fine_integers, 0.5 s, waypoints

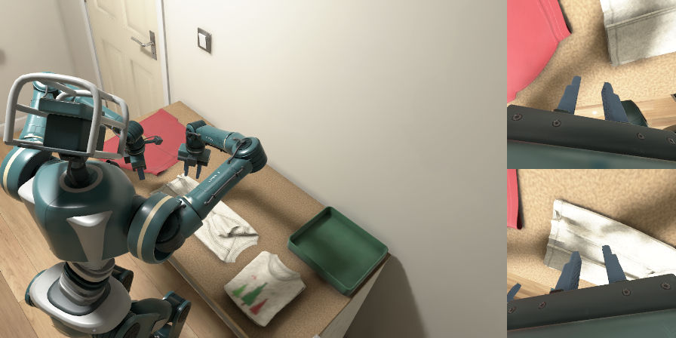R 452 -56 97, -5 9 -99, 28 -95 -10, 34. L 365 113 94, 10 3 -99, -72 -68 -9, 33. Base. Camera -435 -623 1097, 69 25 -67, 41 -91 9
45176,-5585,9664,-30107,-4412,549,3353,36521,11302,9371,-28193,12216,-1266,3350,0,0,0

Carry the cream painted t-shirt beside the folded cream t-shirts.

49667,1592,6822,-29815,4357,1439,3353,37101,6762,6444,-30045,5793,-2248,3350,-7,-12,-2
